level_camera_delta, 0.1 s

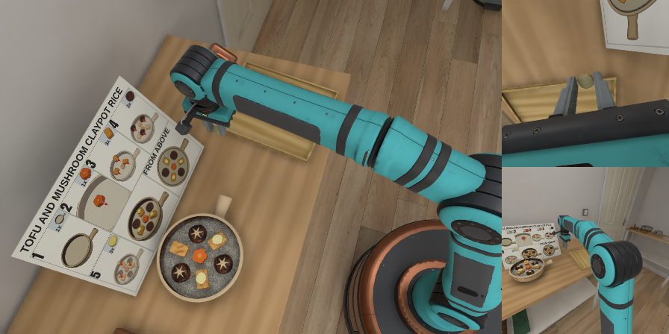R -152 795 456, 0 100 0, -94 0 35, 25. Camera 898, -7 91 40, 100 8 0

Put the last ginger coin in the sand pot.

R483492435500490500498
